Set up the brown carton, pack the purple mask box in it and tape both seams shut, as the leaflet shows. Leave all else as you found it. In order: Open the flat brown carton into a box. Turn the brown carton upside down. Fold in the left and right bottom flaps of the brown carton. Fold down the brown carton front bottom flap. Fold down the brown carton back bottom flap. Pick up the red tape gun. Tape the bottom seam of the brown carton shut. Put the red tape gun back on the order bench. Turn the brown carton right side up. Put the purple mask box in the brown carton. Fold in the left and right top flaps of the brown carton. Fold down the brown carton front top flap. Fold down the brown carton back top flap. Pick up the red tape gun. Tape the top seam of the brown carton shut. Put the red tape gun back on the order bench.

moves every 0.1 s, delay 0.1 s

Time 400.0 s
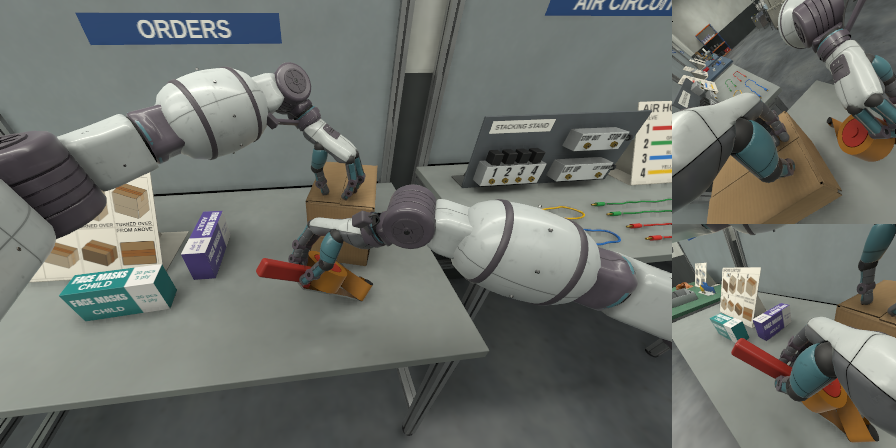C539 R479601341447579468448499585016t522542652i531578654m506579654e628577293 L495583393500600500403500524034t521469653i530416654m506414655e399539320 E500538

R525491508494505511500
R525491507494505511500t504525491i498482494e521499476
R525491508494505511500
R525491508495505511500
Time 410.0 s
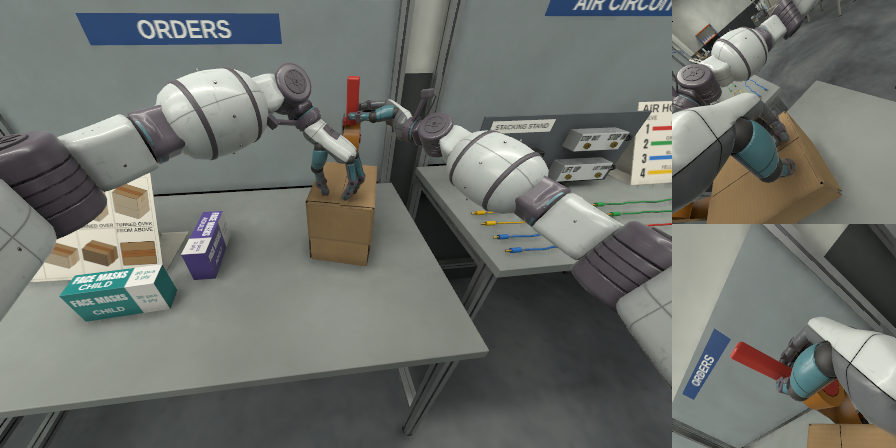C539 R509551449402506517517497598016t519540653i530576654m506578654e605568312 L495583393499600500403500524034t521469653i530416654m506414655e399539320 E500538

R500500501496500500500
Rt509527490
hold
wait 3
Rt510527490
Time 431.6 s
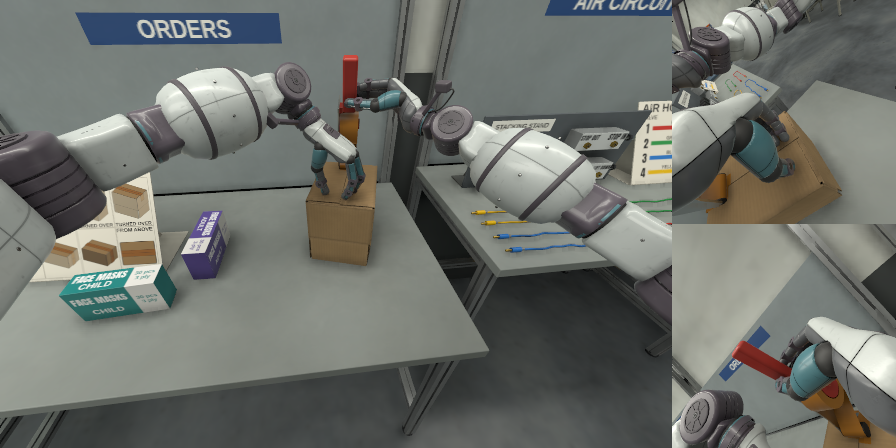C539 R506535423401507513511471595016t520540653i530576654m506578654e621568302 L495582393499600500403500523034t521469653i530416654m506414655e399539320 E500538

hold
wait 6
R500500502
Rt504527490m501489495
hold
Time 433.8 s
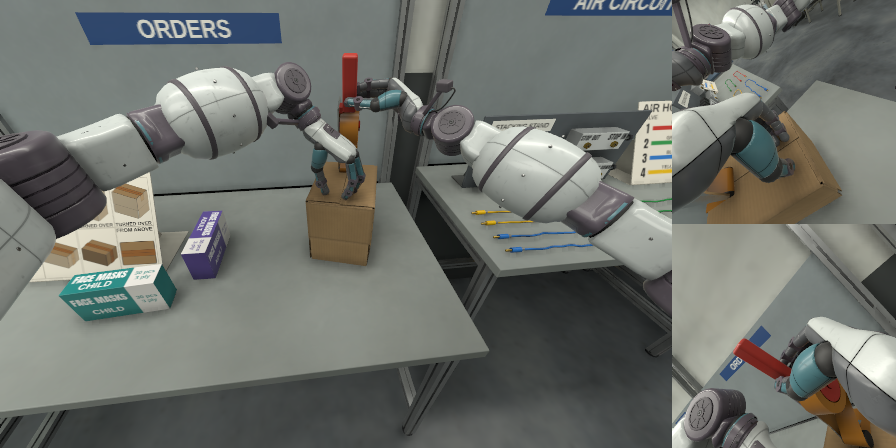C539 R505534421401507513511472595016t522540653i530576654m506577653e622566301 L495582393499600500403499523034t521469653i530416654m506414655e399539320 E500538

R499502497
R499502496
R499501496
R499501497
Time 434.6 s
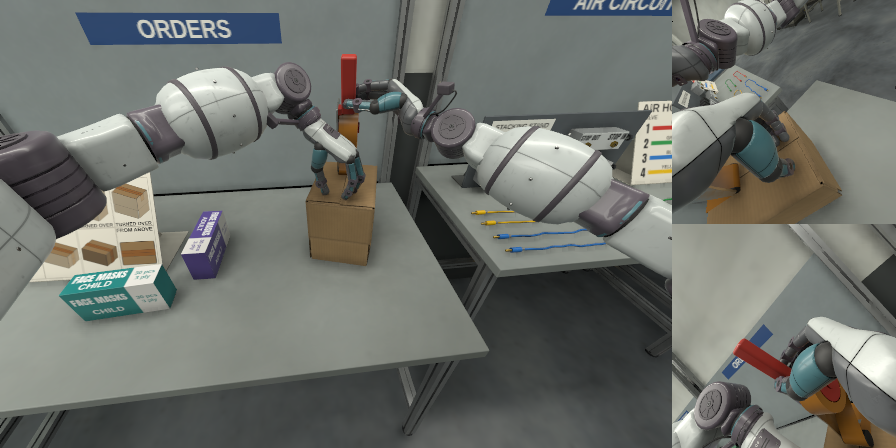C539 R505535417401507513511472595016t522540653i530576654m506577653e626562300 L495582393499600500403500523034t521469653i530416654m506414655e399539320 E500538

hold
hold
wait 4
R500501501
hold
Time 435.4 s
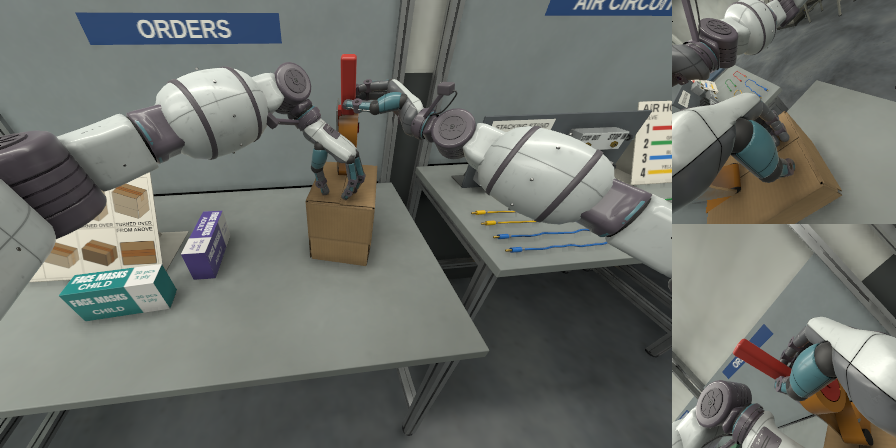C539 R505535417401507513511472595016t522540653i530576654m506577654e626562299 L495582393499600500403500523034t521469653i530416654m506414655e399539320 E500538

hold
hold
L499498501
L497487501e498491499
L489484503500495499500
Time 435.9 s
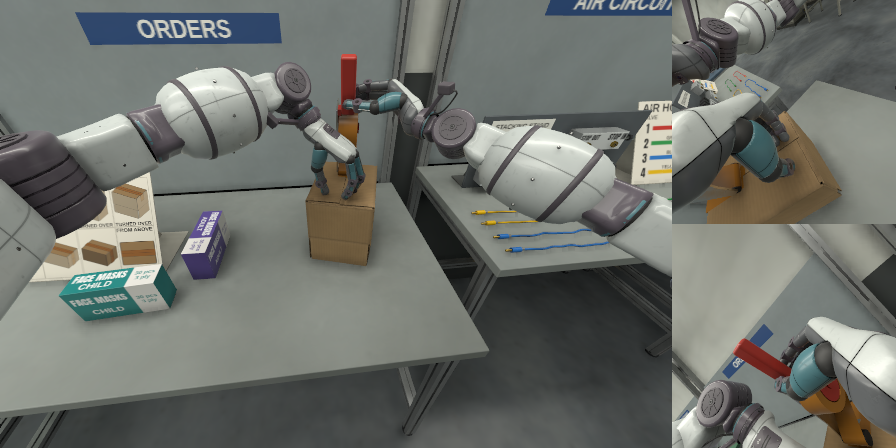C539 R505534417401507513511472595016t522540653i530576654m506577654e627561299 L495582393499600500403499524034t521470653i530415655m506414655e399539320 E500538

L480488503500490499500i500499500
L475494503500488500500
L476495504500488500500
L477495504500488500500e478495489
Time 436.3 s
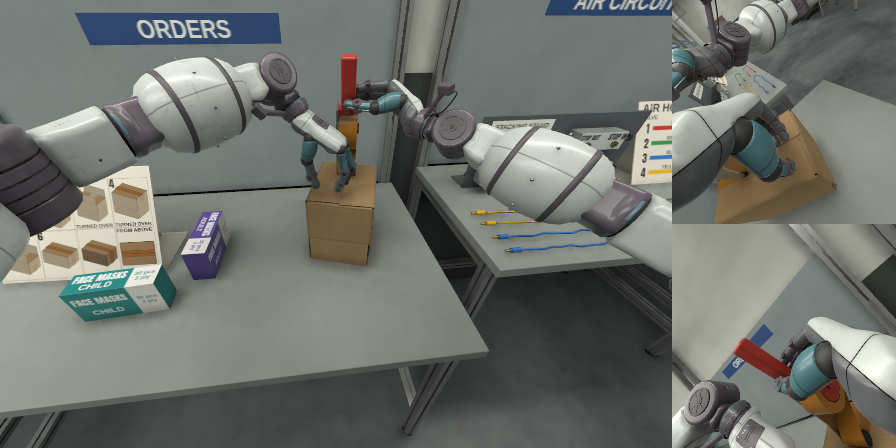C539 R505535417401507513511472595016t522540653i530576654m506577654e627562299 L489577394500600500401500512035t521470653i530414655m506414655e393536317 E500538

L478496504499488499500t500501500i500499500m500499500
L483497505498487499500t500505500i500495500m500495500
L489500506496486498500t500508500i500492500m500492500
L493499506495485497500t500511500i500490500m500490500e491497496
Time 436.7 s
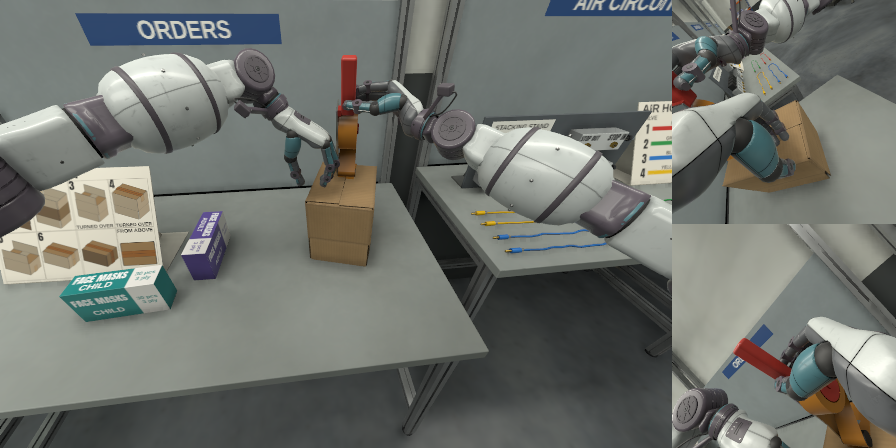C539 R505535417401507513511472595016t522540653i530576654m506577654e626562299 L480576395501600499400500497036t521470653i530413655m506413655e384536313 E500538

L494500506494485497500t500511500i500489500m500489500
L494500506494485498500t500512500i500489500m500489500
L493498507495485497500t500512500i500489500m500489500
L493500506495485497500t500512500i500489500m500489500
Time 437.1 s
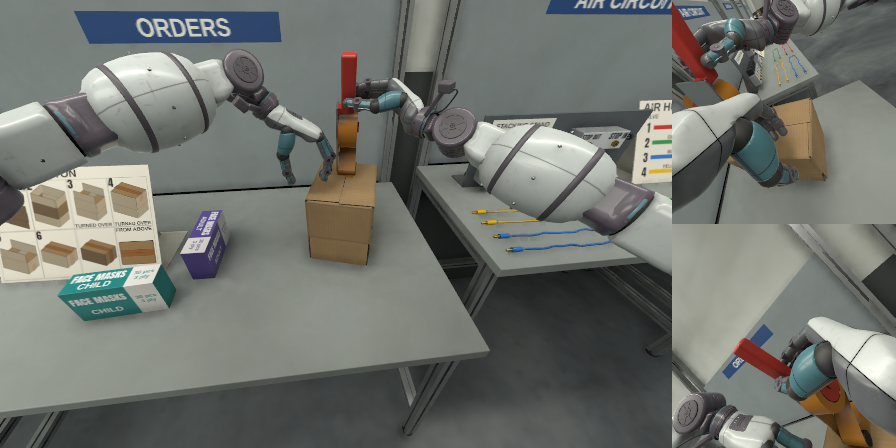C539 R505534417401507513511472595016t522540653i530576654m506577654e627561299 L477574397506599490404503472064t521484653i530399655m506399655e381534310 E500538

L493501505495485497500t500511500i500489500m500489500
L493500506494485498500t500511500i500489500m500489500e492495494
Rt501527490 L493500506494485498500i500493500
L493499506495485497500
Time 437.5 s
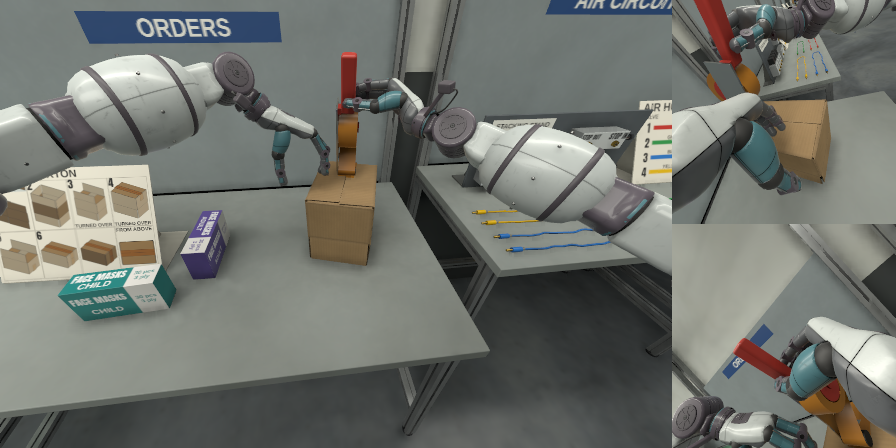C539 R505534417401507513511472595016t522540653i530576654m506577654e627561299 L474574400512598484413503451093t521499654i530385655m506385655e378533308 E500538

L493500506495485497500
L492500506495484498500
L494500505495485497500
L499500504497485496500e491495493
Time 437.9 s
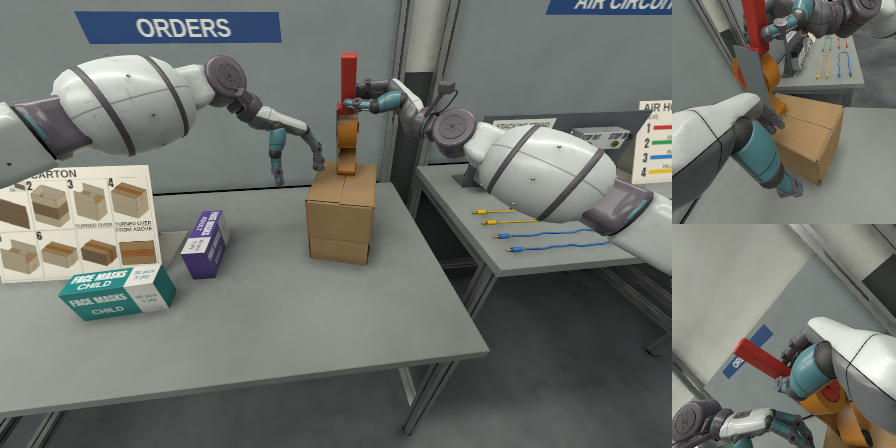C539 R505534417401507513511472595016t522540653i530576654m506577654e627561299 L472574402520596480426501432101t521503653i530382655m506382655e374532306 E500538

L504501504499486496500
L507500503500486495500
L506503503499486495500
L506502503499486495500
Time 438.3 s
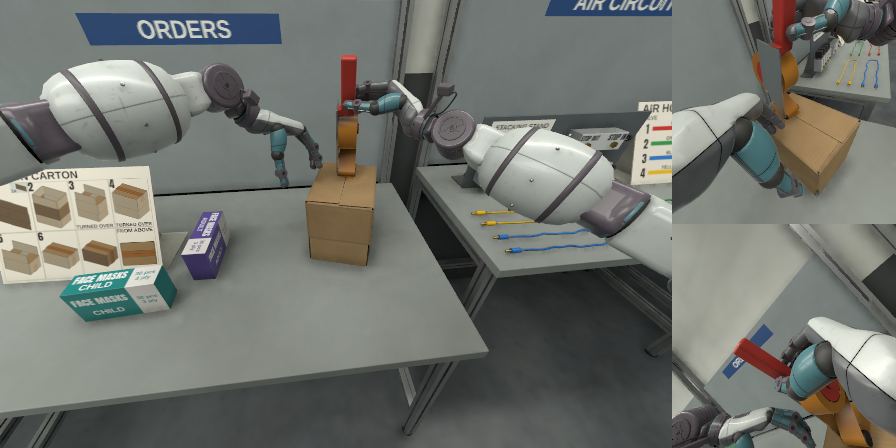C539 R505535417401507513511472595016t522540653i530576654m506577654e626562299 L473575404530594482442503418101t521503653i530382655m506382655e371531304 E500538

L507502503499485495500e494493495
L507501503500485495500
L506500503500486495500
L506501503500486495500
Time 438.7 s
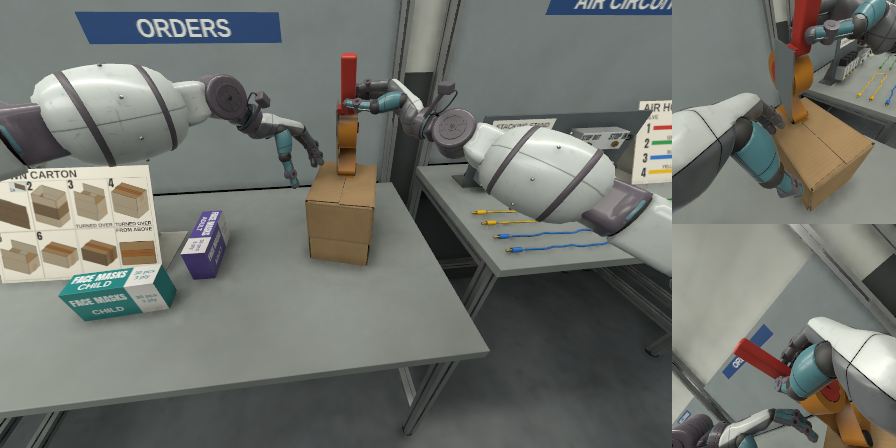C539 R505534417401507513511472595016t522540653i530577654m506577654e627561299 L476574405540591488462505408101t521503653i530382655m506382655e369529301 E500538

L507502503500486495500
L508502503499486495500e500490499
L508503502499487495500
L512514500500491498500
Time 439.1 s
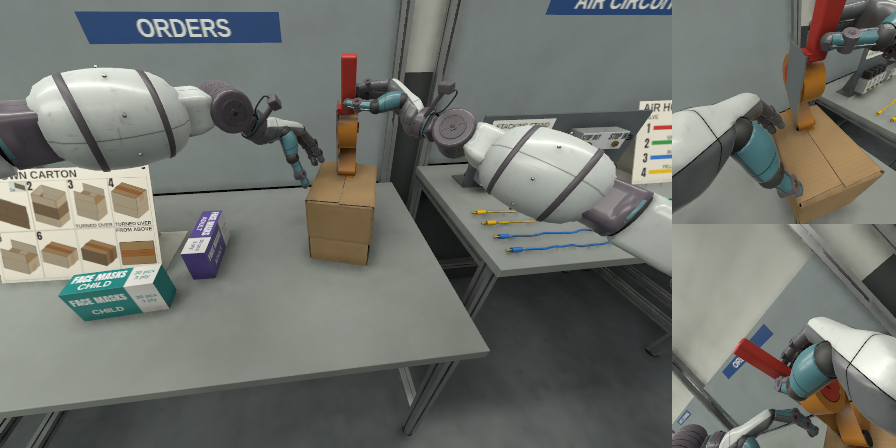C539 R505534417401507513511472595016t522540653i530576654m506577654e627561299 L479574407549587497482506402101t521503653i530382655m506382655e368525300 E500538

L514523499
L511519499
L503508500500500500500
hold
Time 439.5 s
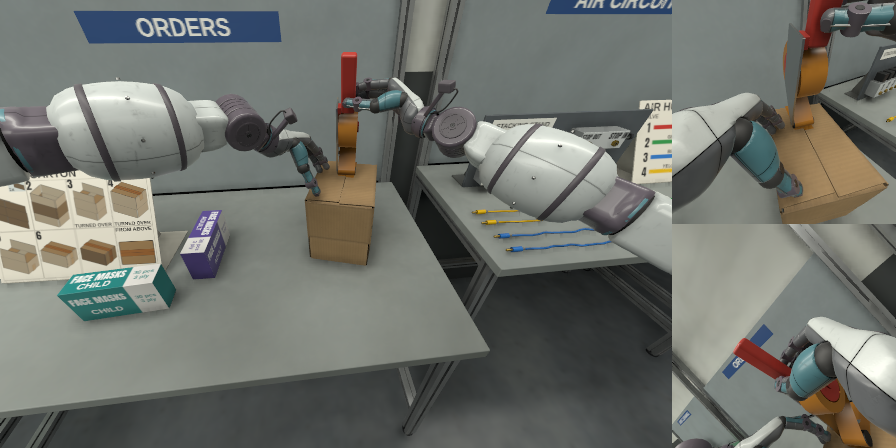C539 R505534417401507513511472595016t522540653i530576654m506577654e627560299 L484580407550586500490506401101t521503653i530382655m506382655e369526302 E500538

hold
hold
L500502501
L500503501
L500505500
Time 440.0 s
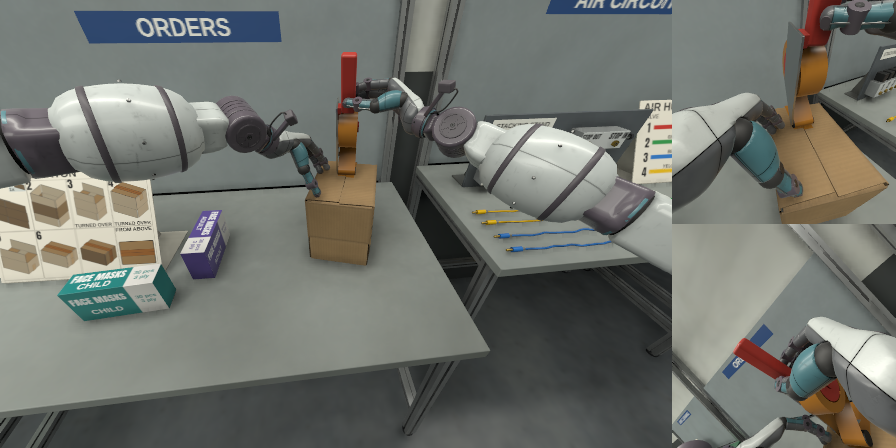C539 R505534417401507513511472595016t522540653i530576654m506577654e627560299 L484581407550586501490507401101t521503653i530382655m506382655e369527302 E500538

L500506500
L501508501t500496501i500502501m499501500
L501509501t500493501i500504501m499503500
L501511500e501502501
L501512500t499490501i500505500m499504500
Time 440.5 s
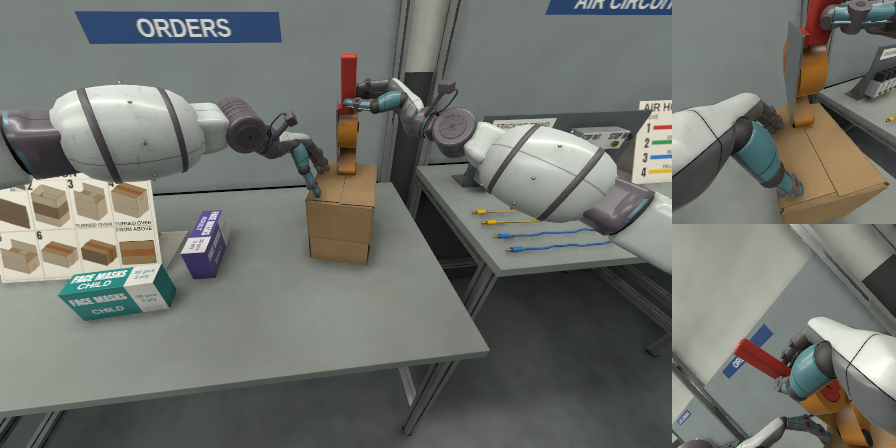C539 R505534417401507513511472595016t522540653i530576654m506577654e627561299 L484581407551586501489507401099t522502654i530383656m507382654e370527302 E500538

L500501502500500500500t499489501
hold
Lt499492500i500502500
hold
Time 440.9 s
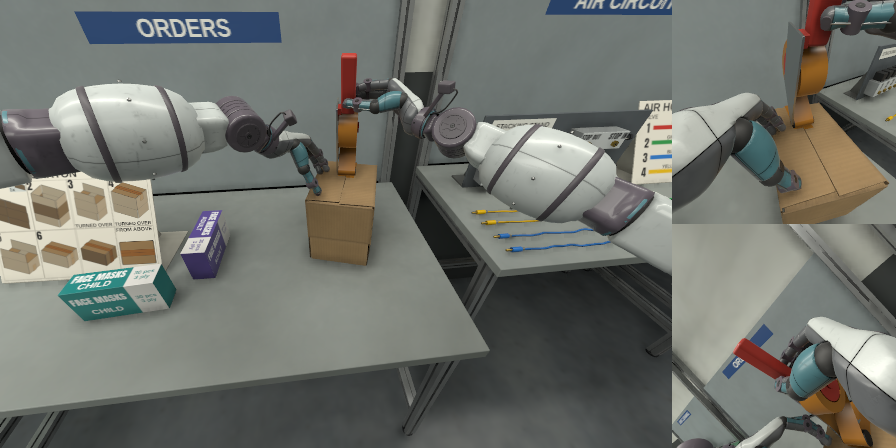C539 R505534417401507513511472595016t522540653i530577654m506577654e627560299 L484581407550586500489507401087t522494655i530388656m506385654e369527302 E500538

hold
hold
R499501497 Lt499502500i500498500m500499500
R498501492 Lt499505500i500496500
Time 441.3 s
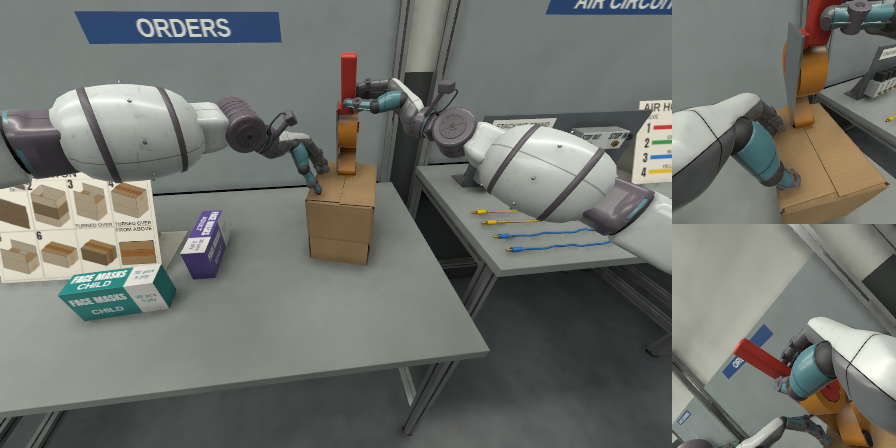C539 R505534417401507513511472595016t522540653i530576654m506577654e627561299 L484581407550586500489507401083t522491654i530390656m506385654e369527302 E500538

R498501489 Lt499506499i500496499m500498500
R498501489 Lt499507499i500496499
R499500489 Lt499506499m500498500
R498500489 Lt499505500i500498500
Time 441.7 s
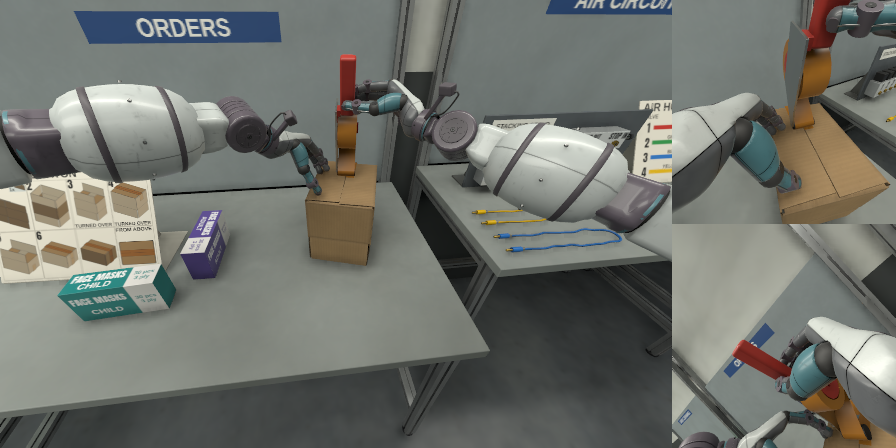C539 R504534413401507513511472595016t521541653i530576654m506578654e630555297 L484581407551586500489507401089t522494654i530386655m506384654e369527302 E500538

R498500490 Li500498500
R498501490 Lt499503500
R498501490
R498501489 Lt499502499
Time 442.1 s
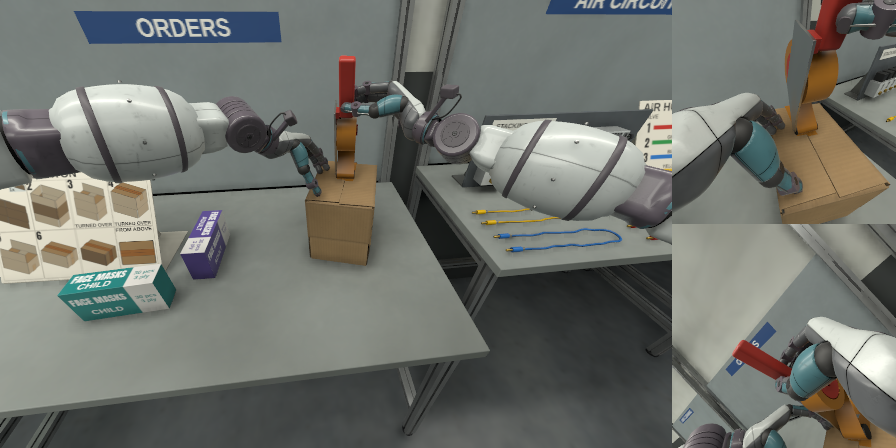C539 R504534408401507514511472595016t521541653i530576654m506578654e633548295 L484581407551586500489507401096t522499654i530383655m506383654e369527302 E500538

R498500489 Lm500499500
R498500489
R498500490 Lt499502500
R499500491
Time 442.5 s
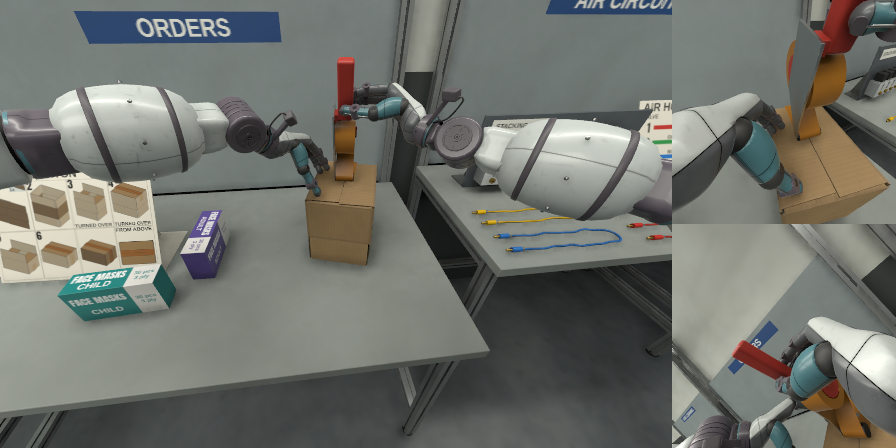C539 R503534404401507514511471595016t520541653i530576654m506578654e635543294 L484581407551586501489507401097t522500653i530383655m506383654e369527302 E500538

R499501494
hold
hold
hold
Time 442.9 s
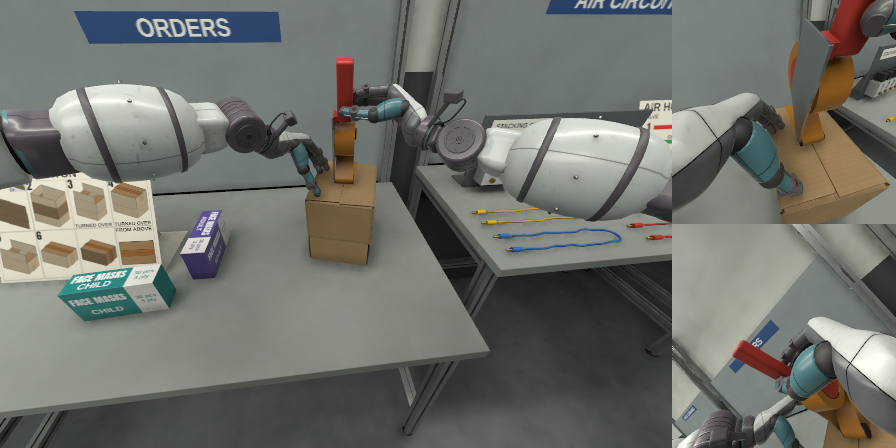C539 R502534401401507513511472595016t520541653i530576654m506578654e636540293 L484581407551586500489507401098t522501654i530383655m506383654e369527302 E500538

hold
R499501495
R499501491
R499501489
R499500489500500500500
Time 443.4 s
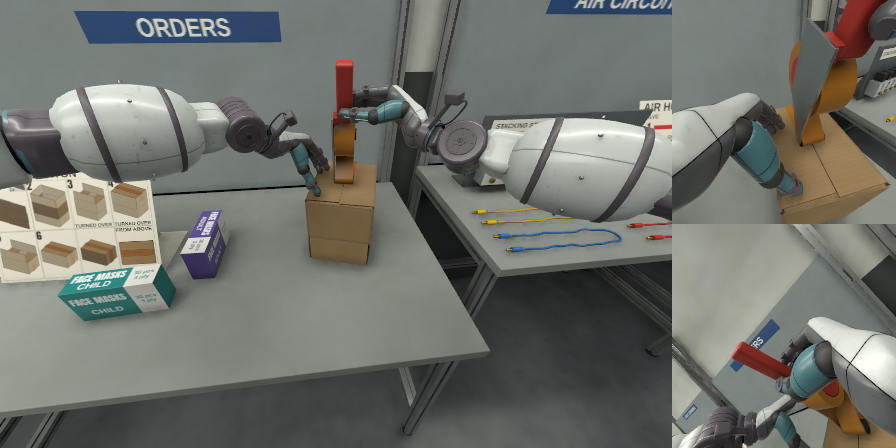C539 R502535398401507513511472595016t520541653i530576654m506579654e637539292 L484581407551586500489507401098t522501654i530383655m506383654e369527302 E500538

R497501489
R497500489t505527490i499484494m501488495
R497500489
R498501489
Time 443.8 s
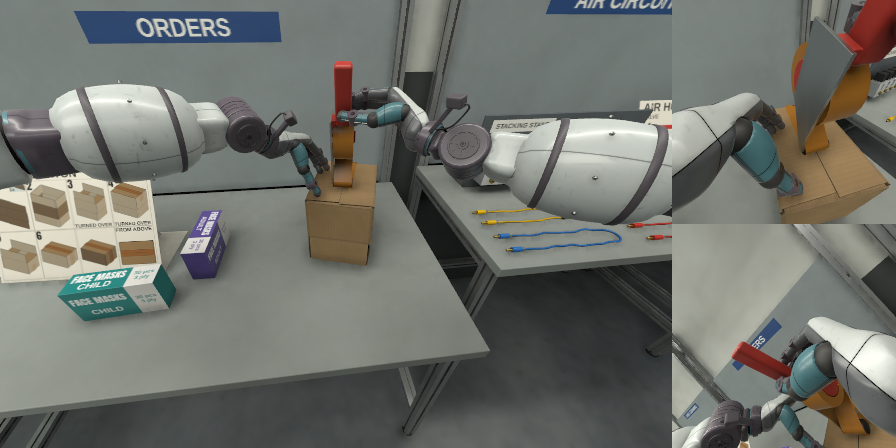C539 R501535393401507514511471595016t520541653i529576654m506578654e639536290 L484581407551586500489507401098t522501654i530383655m506383654e369527302 E500538

R499501489
R499501489
R498501490
R497501489
